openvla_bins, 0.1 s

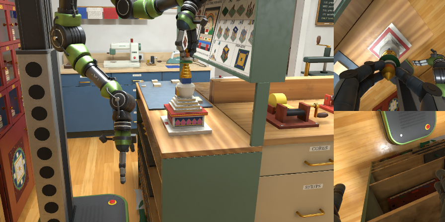R -148 198 1068, 4 87 49, 2 -49 87, 126, tips 0 -88 137, 12 87 138, -12 87 138. L 74 -221 1108, 1 95 30, -64 23 -73, 16, tips 0 17 145, 12 -16 146, -12 -15 146. Base. Camera 1277, 1 -95 -30

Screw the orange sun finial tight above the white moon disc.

128 128 128 128 128 128 255 128 128 128 128 128 128 128 128 128 128 128 128 127 96 117 43 128 130 128 128 126 128 128 127 128 128 128 128
